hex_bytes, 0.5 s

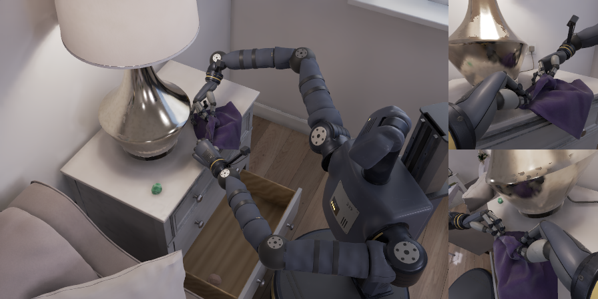R -42 1230 1235, 33 63 -70, -94 11 -34, 0, tips 18 43 123, 26 52 126, 6 45 124, -14 104 120, -22 42 51. L -47 1248 1122, -2 63 78, 75 52 -41, 0, tips 14 -42 126, 25 -48 125, 6 -52 127, -10 -43 56, -22 -42 51. Camera 2007, 1 75 66, 100 -1 0

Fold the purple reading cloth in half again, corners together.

800800800800800800FFF80080080080080080080080080086277B840800800800800800800800800800FFF800800800800800800800800800800800800800800800
